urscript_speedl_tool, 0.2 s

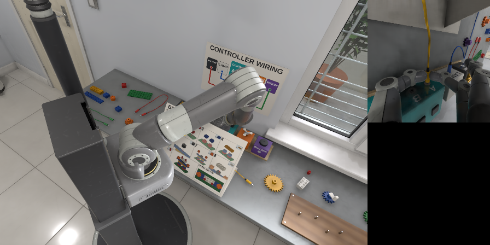R 168 949 833, -51 79 34, -67 -61 43, 3, tips 0 -16 159, 30 94 176, 0 11 160, -30 95 176. Base. Camera 992, 3 73 68, 100 -5 0

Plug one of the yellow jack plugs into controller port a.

speedl(in_tool([-0.024, -0.001, 0.000, 0.00, 0.00, 0.00]), a=5)
rq_move(255)
set_thumb([0.000, 0.000, 0.000])
set_index([0.000, 0.000, 0.000])
set_middle([0.000, 0.000, 0.000])
set_ring([0.000, 0.000, 0.000])
set_base([0.000, 0.000, 0.00])
